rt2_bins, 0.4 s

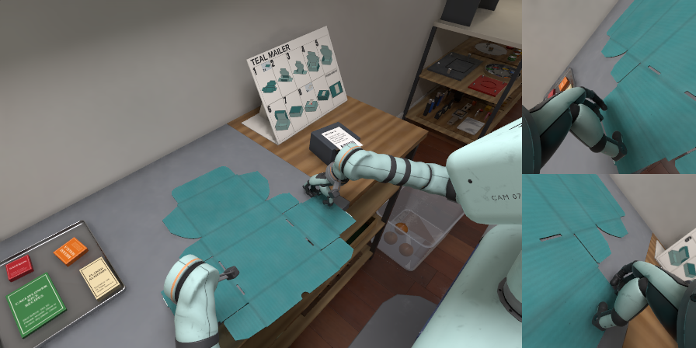R 483 -244 852, -14 0 -99, 99 0 -14, 22, tips 13 16 90, 14 63 91, 5 36 63. L 483 206 881, -13 0 -99, -99 0 13, 28, tips 13 -11 92, 13 -66 92, 5 -37 63. Base. Camera 131 331 1575, 52 -51 -68, -70 -72 0

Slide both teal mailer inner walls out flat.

0 128 128 128 128 128 128 185 128 128 128 128 128 128 128 128 128 153 128 127 128 129 128 197 128 125 127 129 135 126 128 128 126 128 128 128
